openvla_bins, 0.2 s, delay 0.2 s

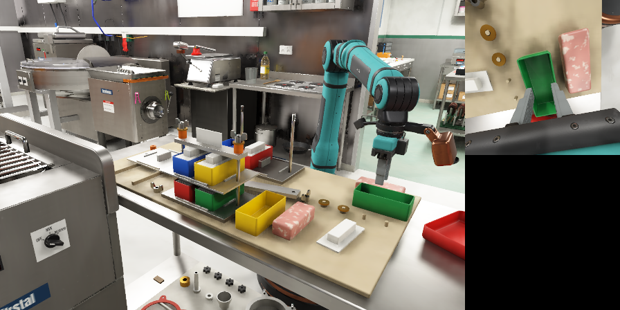R 400 60 901, 0 94 35, 61 -27 74, 32. Base. Camera 465, 1 -94 -34

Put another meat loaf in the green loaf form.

131 139 155 128 128 128 139 128 128 128
